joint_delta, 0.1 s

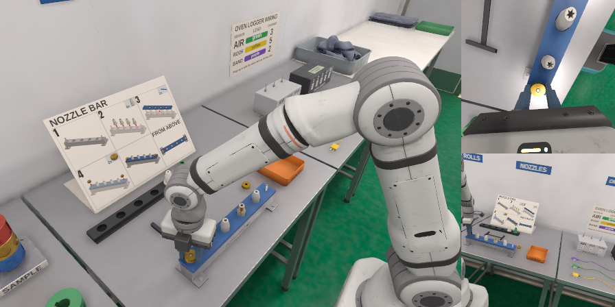R joints -24 22 111 0 47 -86, 500 196 81, 0 0 -100, -94 -34 0, 29. Torso joints 455. Base. Camera 205 504 716, 43 -66 -61, -82 -57 4

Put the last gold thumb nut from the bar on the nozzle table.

R499496498496505507489 B500500500
